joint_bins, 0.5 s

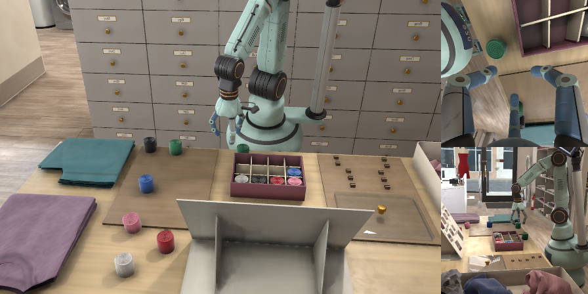R joints 27 -11 134 4 50 13, 228 -125 120, -7 -1 -100, 74 -67 -4, 65, tips 0 -42 147, 35 20 147, -35 20 146. Torso joints 180. Base. Camera 1454 -8 822, -85 -10 -52, -11 99 -1

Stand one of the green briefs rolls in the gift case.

201 154 105 151 126 9 122 128 129 127 128 128 128 128 128 128 128 128 128 128
